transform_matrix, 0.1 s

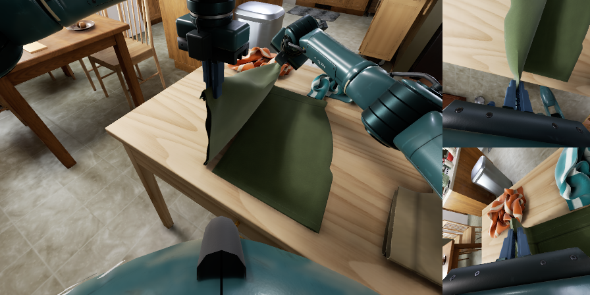R 800 -206 935, 76 -8 -65, -50 -72 -49, 7. L 466 14 1031, 0 0 -100, -54 -84 1, 4. Base. Head 0 48. Camera 108 0 1262, 67 0 -74, 0 -100 0
right matrix: 0.426 -0.497 0.756 0.800 -0.690 -0.719 -0.083 -0.206 0.585 -0.486 -0.649 0.935; gripper: 0.007
left matrix: 0.840 -0.543 -0.004 0.466 -0.543 -0.840 -0.005 0.014 -0.001 0.006 -1.000 1.031; gripper: 0.004
base: 0.000 0.000 0.000
head: 0.001 0.837

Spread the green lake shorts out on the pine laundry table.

right matrix: 0.431 -0.501 0.750 0.798 -0.686 -0.722 -0.088 -0.210 0.586 -0.477 -0.655 0.930
left matrix: 0.841 -0.541 -0.004 0.458 -0.541 -0.841 -0.006 0.003 -0.001 0.007 -1.000 1.020; gripper: 0.001
head: 0.002 0.837
